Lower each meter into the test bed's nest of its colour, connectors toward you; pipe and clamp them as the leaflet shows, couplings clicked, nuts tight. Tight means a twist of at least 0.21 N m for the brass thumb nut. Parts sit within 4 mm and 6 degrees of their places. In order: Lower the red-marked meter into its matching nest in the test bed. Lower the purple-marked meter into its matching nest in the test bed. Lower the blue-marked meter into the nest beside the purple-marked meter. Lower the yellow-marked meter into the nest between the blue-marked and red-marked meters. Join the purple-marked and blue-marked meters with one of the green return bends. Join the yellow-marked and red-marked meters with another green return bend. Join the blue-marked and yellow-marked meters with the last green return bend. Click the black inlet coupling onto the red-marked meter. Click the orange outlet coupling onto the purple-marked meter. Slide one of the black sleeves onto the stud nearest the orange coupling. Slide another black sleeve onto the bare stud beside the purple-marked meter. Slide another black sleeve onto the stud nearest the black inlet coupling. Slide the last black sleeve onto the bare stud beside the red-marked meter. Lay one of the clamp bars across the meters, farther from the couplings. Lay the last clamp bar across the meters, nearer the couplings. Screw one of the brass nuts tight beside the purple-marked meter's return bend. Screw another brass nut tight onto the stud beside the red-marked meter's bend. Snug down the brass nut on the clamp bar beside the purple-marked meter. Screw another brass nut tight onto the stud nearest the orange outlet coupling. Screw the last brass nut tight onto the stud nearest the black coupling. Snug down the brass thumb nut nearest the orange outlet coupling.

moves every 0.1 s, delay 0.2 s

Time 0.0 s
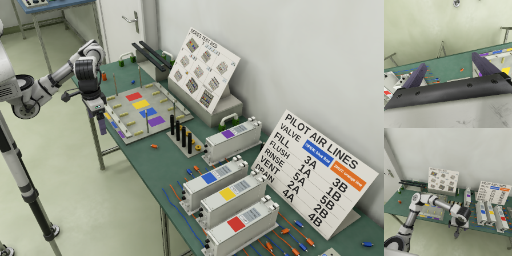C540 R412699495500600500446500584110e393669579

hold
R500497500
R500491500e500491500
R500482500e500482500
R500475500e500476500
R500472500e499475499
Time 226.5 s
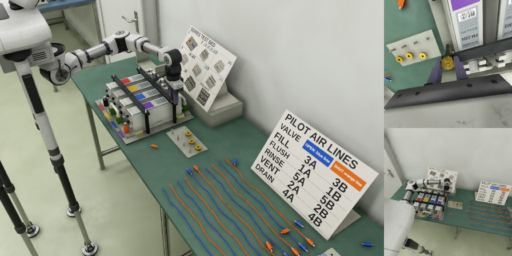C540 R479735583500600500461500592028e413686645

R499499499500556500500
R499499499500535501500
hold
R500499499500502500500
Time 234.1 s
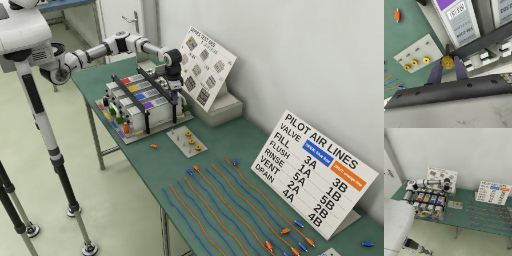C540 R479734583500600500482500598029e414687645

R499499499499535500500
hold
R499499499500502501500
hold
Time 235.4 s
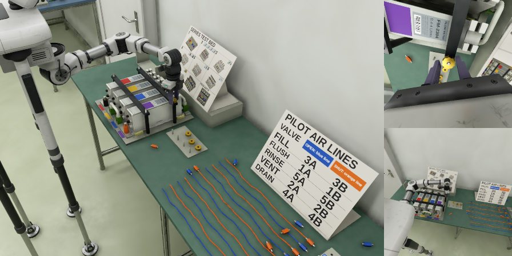C540 R479734583500600500554500584037e414688645

R500500500500457500500
R500500500500447500500
R500500500500445500500
R500500500500444500500e500500500
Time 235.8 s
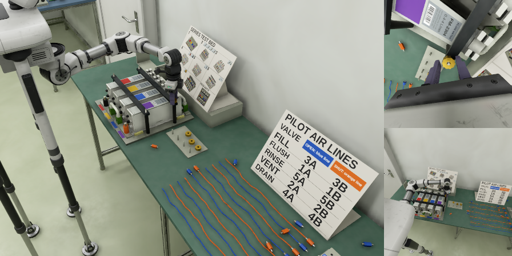C540 R479734583500600500516500599037e414687645

R500500501500444500500
R500500500500445500500
R500500500500445500500
R500500500500445500500
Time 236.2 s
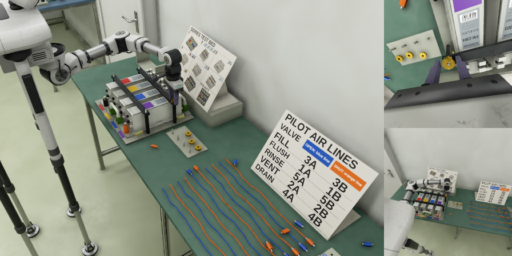C540 R479734583499600500441500581037e414687645

R500500500500445500500
R500500500500445500500
R500500500500445500500
R500500500501445500500
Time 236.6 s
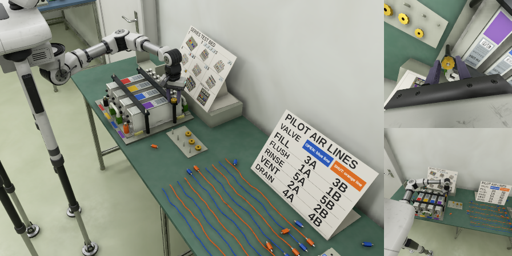C540 R479734583499600500401499516037e413684645

R500500500501445500500e499496500
R500500500500445500500
R500500500500450499500
R500500500500468500500
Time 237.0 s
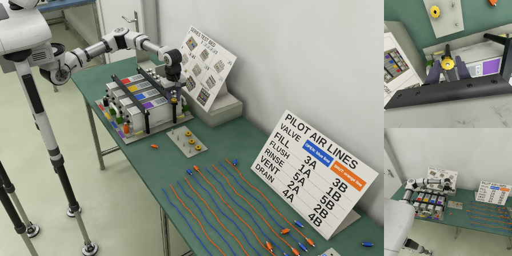C540 R479734583499600500419500441037e413682644

R500500500
R501500500500498500500
hold
R500500500
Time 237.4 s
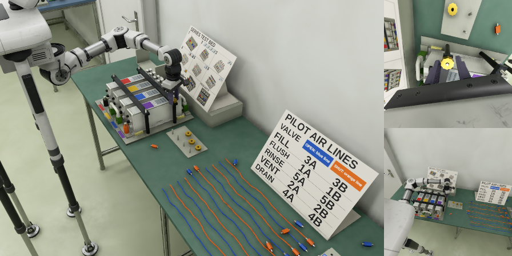C540 R479734583499600500447500415037e413681645

R500500500500501500463
hold
R500500500500500500500
hold
hold
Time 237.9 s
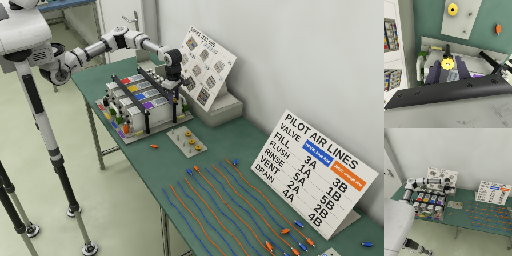C540 R479734583500600500446500416037e413681644

hold
R499500499500506500500
R499500499500527500500
R499500499500548500500
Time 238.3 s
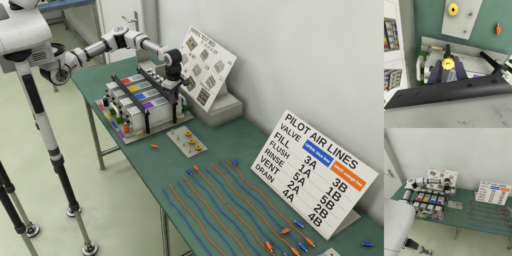C540 R479734583500600500446500416029e413681645

R499500499500560500500
R499500500500562500500
R500500500500563500500
R500500500500562500500
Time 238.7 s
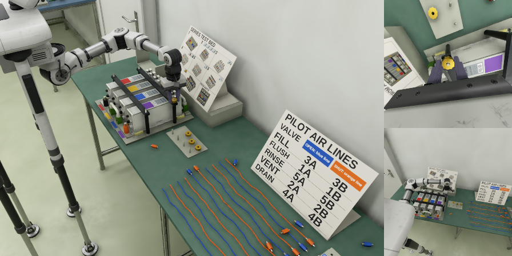C540 R479734583500600500403500477029e413683645

R500500500500562500500e502510500
R500500500500562501500
R500500499500562501500
R500500499500561500500
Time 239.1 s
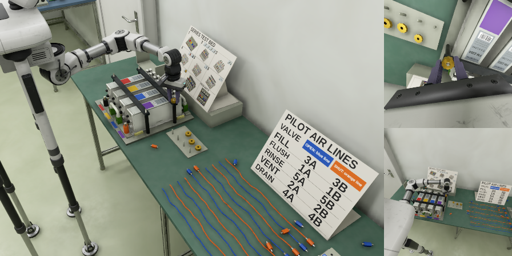C540 R479734583500600500415500552029e413685645

R501500499500561500500
R501500499500562500500
R501500499500562500500
R501500499500557500500
